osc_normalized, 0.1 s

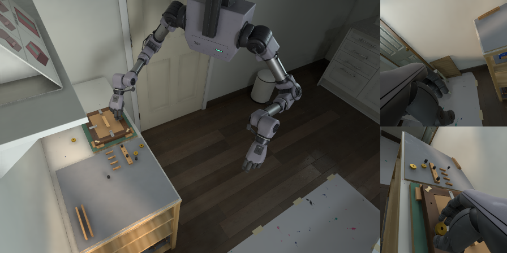R 355 -416 64, 3 0 -100, 94 34 3, 28, tips 15 25 124, 22 69 125, 5 69 125, -11 40 62, -27 38 56. L 401 401 202, 0 -1 -100, -100 1 0, 34, tips 15 -23 124, 23 -71 125, 5 -71 125, -11 -40 66, -27 -38 60. Base. Camera 1126 388 1142, -63 -26 -73, -46 88 8

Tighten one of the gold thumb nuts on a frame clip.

[-0.003, -0.001, 0.002, 0.001, -0.002, 0.312, 0.41, 0.000, 0.000, 0.000, 0.000, 0.000, 0.000, 0.000, 0.000, 0.000, 0.000, 0.000, 0.000, -0.003, 0.002, 0.011, 0.000, 0.000, 0.000, 0.000, 0.000, 0.000, 0.29, 0.000, 0.000, 0.000, 0.000, 0.000, 0.000, 0.000, 0.000, 0.000, 0.000, 0.000, 0.000, 0.000, 0.000, 0.000, 0.000, 0.000, 0.000]
